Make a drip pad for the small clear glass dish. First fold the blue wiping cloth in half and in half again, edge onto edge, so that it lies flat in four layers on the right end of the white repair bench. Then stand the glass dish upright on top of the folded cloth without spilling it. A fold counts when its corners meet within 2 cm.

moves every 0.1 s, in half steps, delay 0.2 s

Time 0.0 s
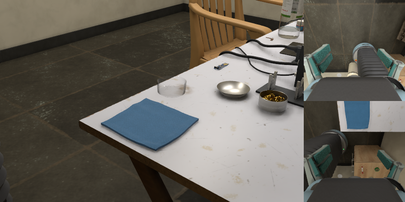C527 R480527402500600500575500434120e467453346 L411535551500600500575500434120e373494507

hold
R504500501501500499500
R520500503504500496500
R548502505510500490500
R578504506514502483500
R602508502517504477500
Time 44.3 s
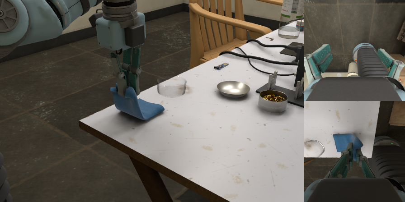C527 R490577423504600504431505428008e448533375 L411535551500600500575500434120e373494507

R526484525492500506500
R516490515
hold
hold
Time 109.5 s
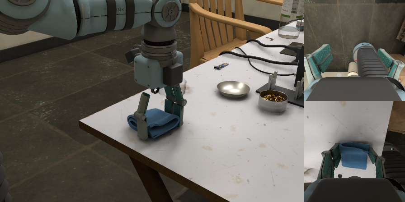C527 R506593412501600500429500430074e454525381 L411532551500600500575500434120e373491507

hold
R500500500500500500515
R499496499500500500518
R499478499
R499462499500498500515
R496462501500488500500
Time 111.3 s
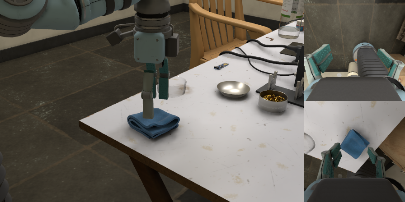C527 R502581415501600500483500401076e454525378 L411532551500600500575500434120e373491507

hold
hold
R499508501500500500485
R499518501500498500483
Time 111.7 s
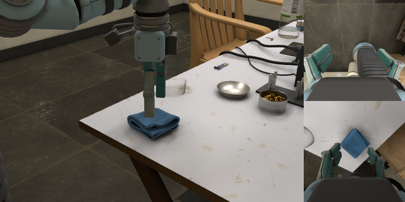C527 R502581415501600500490500400076e454525378 L411532551500600500575500434120e373491507

R500526500
R501530499500500500500
R503530497
R501522496500500500503
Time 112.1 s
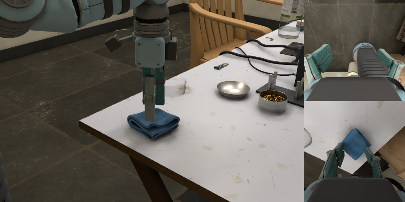C527 R502585416501600500491500400059e454526379 L411532551500600500575500434120e373491507

R500498497
R499474499500498500513
R496466501500488500500
R494468503500480500511
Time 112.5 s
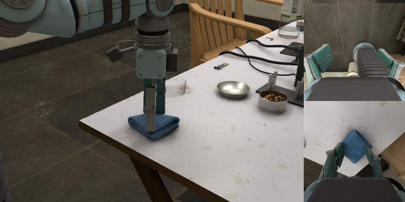C527 R502589415500600500491500400062e453526380 L411532551500600500575500434120e373491507

R494474503500478500500
R494482503500482500500
R496490501500490500500
hold
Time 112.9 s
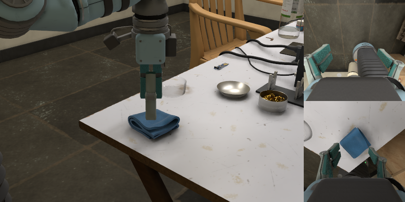C527 R501582416501600500503500400080e454526378 L411532551500600500575500434120e373491507

hold
R504498518500494497500
R510496538503486491506
R515494556504480487500
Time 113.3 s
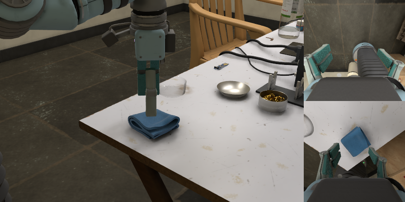C527 R501581416501600500508500400080e454526378 L411532551500600500575500434120e373491507

R516492566505476483507
R518492573507474482500
R521494576507472482505
R521498576507472482500
